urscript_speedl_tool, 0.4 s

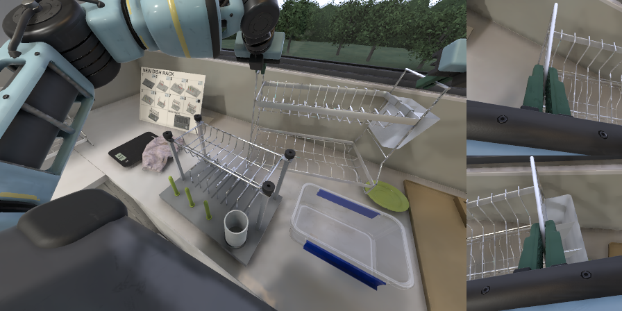R 488 135 412, 21 66 72, 96 0 -28, 5. L 83 132 529, 21 66 72, 96 0 -28, 5. Base. Head 26 43. Camera 1353, 0 68 73, 100 0 0

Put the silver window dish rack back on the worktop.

speedl(in_tool([0.003, -0.049, 0.004, -0.08, 0.00, 0.07]), a=5) # right
rq_move(255) # right
speedl(in_tool([0.030, -0.048, 0.038, -0.07, 0.00, 0.08]), a=5) # left
rq_move(255) # left
set_base([0.000, 0.000, 0.000])
set_head([0.00, 0.00])
